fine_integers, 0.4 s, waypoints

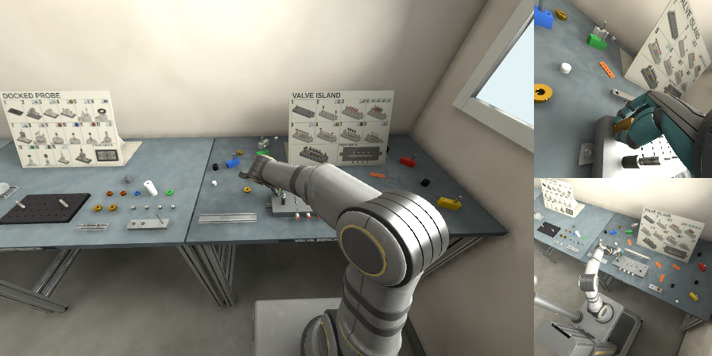R 482 107 40, 0 0 -100, 83 -56 0, 7, tips 4 28 103, 19 46 104, 0 49 105. Base. Camera 22 158 551, 72 -2 -69, -3 -100 0
48217,10704,4035,27667,14798,45,655,382,2822,10283,1944,4559,10422,7,4914,10504,0,0,0

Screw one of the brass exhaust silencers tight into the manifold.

48185,10395,4119,27703,14757,1,1577,666,2164,10235,1975,5456,10433,-41,5583,10427,2,-3,0
